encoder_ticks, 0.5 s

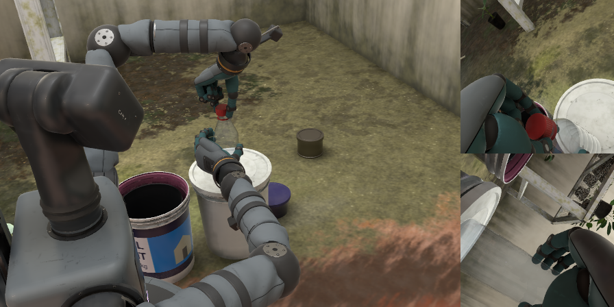R joints 79 -21 -94 68 2 0 -9, 359 401 337, 61 78 -9, -79 62 -1, 51, tips 14 14 124, 21 80 125, 4 80 125, -13 80 121, -27 78 109. L joints -20 138 22 90 105 -110 128, 365 408 428, 0 1 -100, 44 -90 -1, 14, tips 14 -28 124, 15 -69 125, 6 -45 65, -10 -42 57, -22 -41 52. Torso joints 4. Camera 132 -583 927, 20 83 -52, 95 -28 -9
2944,1809,974,2819,2076,2042,1941,51,14,14,124,21,80,125,4,80,125,-13,80,121,-27,78,109,1822,3613,2298,3073,3246,796,3507,14,14,-28,124,15,-69,125,6,-45,65,-10,-42,57,-22,-41,52,4

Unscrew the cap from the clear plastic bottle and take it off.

2942,1809,974,2818,2076,2043,1941,36,17,34,121,21,70,124,4,74,124,-13,77,121,-27,77,109,1822,3615,2299,3070,3247,794,3504,0,15,-36,123,16,-62,124,6,-45,65,-10,-43,57,-21,-41,52,4
